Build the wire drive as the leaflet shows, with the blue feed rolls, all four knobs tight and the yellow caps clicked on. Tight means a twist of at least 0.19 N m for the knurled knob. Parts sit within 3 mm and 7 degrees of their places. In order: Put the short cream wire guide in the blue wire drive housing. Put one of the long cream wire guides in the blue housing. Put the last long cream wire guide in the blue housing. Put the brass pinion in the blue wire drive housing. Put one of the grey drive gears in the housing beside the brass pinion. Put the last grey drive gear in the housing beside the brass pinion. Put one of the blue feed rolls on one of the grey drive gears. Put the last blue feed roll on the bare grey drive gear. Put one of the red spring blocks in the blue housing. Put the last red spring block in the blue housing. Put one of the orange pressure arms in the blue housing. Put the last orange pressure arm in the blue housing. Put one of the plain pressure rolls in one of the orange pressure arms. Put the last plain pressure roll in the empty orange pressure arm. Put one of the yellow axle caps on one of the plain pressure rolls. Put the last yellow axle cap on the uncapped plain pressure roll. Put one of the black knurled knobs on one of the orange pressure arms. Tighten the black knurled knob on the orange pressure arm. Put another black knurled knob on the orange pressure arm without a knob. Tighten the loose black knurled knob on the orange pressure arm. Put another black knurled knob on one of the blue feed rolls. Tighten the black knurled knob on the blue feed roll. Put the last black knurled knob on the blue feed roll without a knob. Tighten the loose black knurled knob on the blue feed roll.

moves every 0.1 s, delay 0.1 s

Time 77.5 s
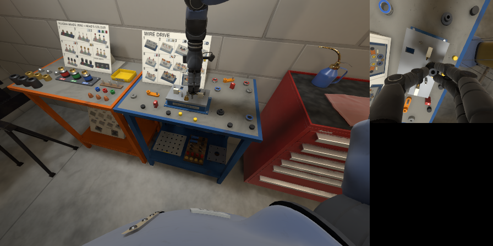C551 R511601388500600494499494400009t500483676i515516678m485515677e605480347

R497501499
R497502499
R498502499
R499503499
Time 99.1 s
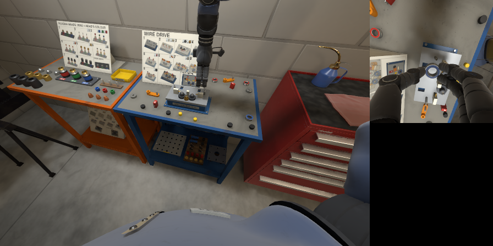C551 R522599400501600500487500401027t500475676i515526678m485525677e611482346

R472508475499496501500
R482512484499497501500
R491514492
R497511497
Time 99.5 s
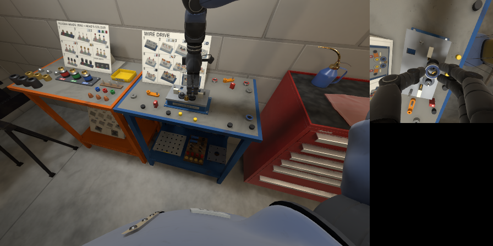C551 R510603389500600499494499400027t500475676i515526678m485525677e605482349

R499505499500500500500
R499500499
hold
hold
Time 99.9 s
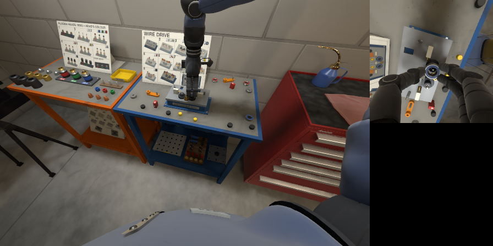C551 R510606388500600498494498400027t500475676i515526678m485525677e605484350

R500500498500500501500
R501501498
R501502498
R499502499
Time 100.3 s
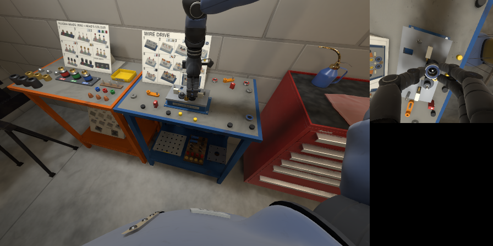C551 R510607388499600498494498400027t500475676i515526678m485525677e606485350

R498502498
R499502498
R500503498
R500504499
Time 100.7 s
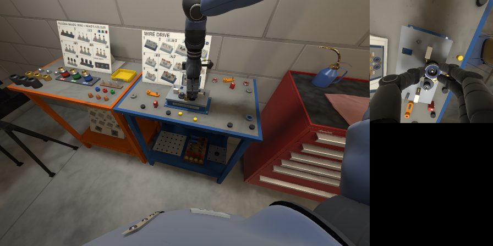C551 R510608388499600498494498400027t500475676i515526678m485525677e606486350

R500505499
R499505499
hold
hold
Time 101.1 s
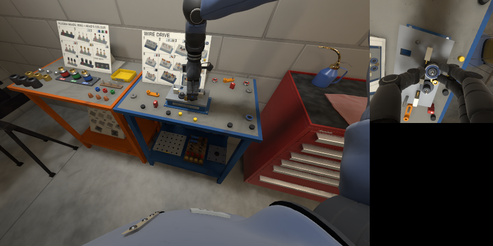C551 R510611388499600498494498400027t500475676i515526678m485525677e606487351

hold
Rt500510497i500491498m500492498
Rt500503499i500497499m500497499
Rt500499500i500501500m500501500
Rt500498500i500502500m500502500
Rt500497500i500503500m500503500
Rt500496500i500504500m500504500
Rt500493500i500506500m500506500
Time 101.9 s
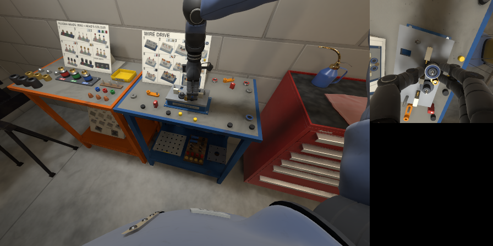C551 R510611388499600498494498400033t500472676i515528678m485528678e606487351

Ri500504500
hold
Ri500501500
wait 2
R499494499
